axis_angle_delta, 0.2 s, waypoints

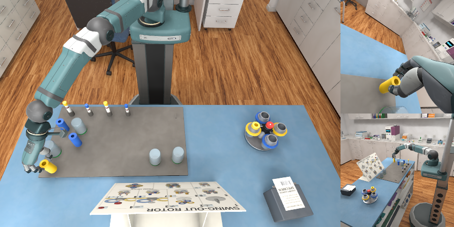R 747 -398 83, 0 0 -100, 85 -52 0, 26, tips 15 27 124, 22 67 125, 4 69 125. Base. Camera 1039 51 862, -56 5 -83, 2 100 4

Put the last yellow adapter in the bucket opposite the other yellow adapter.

position: 0.0 0.0 0.6; gripper: 1.1; thumb: 0.1 1.4 -0.3; index: -0.1 -1.1 -0.3; middle: 0.0 -0.6 -0.2
base: 0.0 0.0 0.0
